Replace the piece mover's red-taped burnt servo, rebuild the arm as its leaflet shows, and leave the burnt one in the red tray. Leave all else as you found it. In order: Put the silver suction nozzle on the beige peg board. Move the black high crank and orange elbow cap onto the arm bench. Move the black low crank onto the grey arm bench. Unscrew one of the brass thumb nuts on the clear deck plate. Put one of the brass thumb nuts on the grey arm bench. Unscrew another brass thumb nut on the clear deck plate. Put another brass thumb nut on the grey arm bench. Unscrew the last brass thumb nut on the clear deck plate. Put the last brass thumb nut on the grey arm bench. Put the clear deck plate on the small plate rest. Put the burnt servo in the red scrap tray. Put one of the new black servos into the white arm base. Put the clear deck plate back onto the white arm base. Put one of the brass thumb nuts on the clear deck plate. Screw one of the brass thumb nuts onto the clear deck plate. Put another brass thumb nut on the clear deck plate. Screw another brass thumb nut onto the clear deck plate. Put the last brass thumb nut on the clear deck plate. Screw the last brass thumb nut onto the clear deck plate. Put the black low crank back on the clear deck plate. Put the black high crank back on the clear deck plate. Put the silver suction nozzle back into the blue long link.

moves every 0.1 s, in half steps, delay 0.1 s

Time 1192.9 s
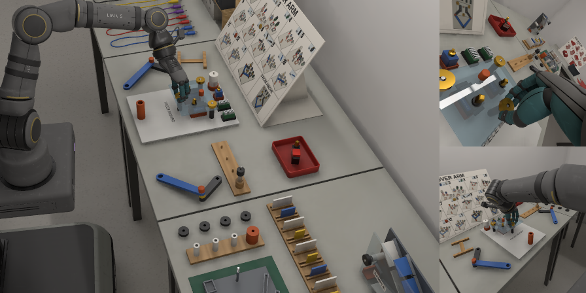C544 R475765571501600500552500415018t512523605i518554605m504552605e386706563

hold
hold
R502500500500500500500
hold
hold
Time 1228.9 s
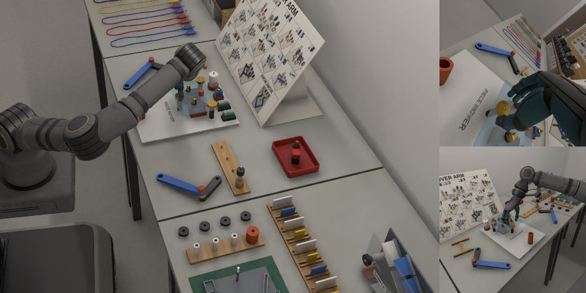C544 R475762571500600500473500596036t513515605i518564606m503563605e427735498

R500516500
R500520500
R500516500
hold
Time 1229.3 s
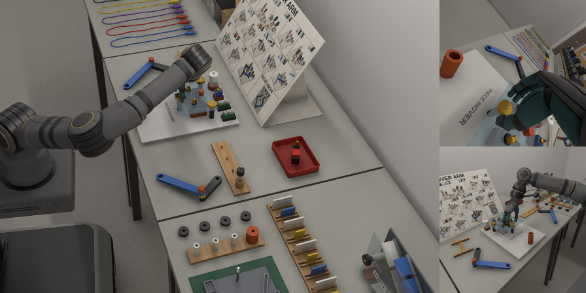C544 R474764571500600500466500594036t513515605i518564606m503563605e428736499

hold
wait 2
Rt500504500i500496500m500497500
R500500500t500506500i500494500m500495500
hold
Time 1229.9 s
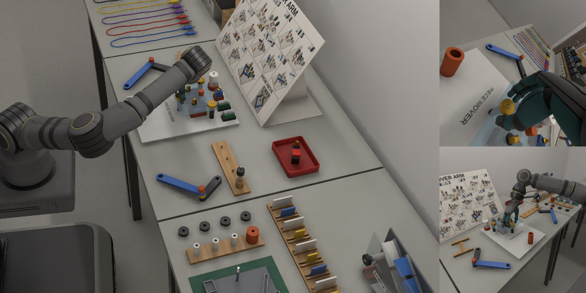C544 R474765571500600500467500594036t513515605i518563606m503563605e428736499

Rt500505500i500494500m500495500
Rt500505500i500494500m500495500
Rt500502500i500494500m500495500
Rt500499500i500494500m500495500
